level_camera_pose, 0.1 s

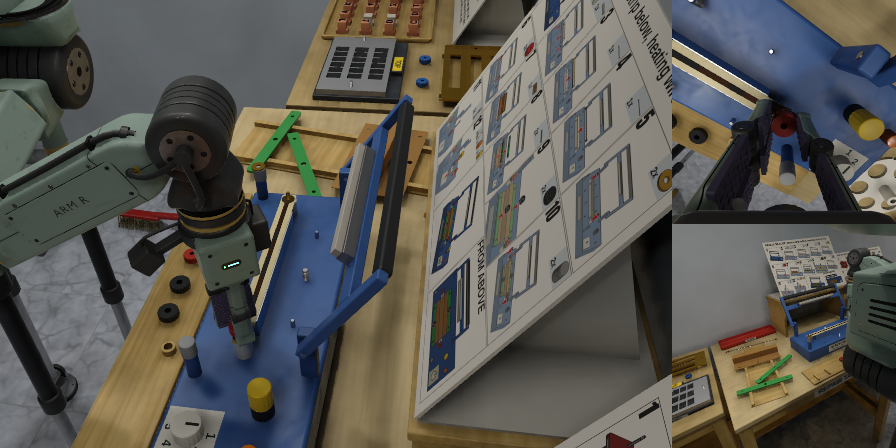R -125 545 494, 3 100 2, 39 1 -92, 23. Base. Camera 660, -2 64 77, 100 4 0
R469636373503600502539501408023 B500500500

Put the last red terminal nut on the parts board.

R469636373503600502545501411000
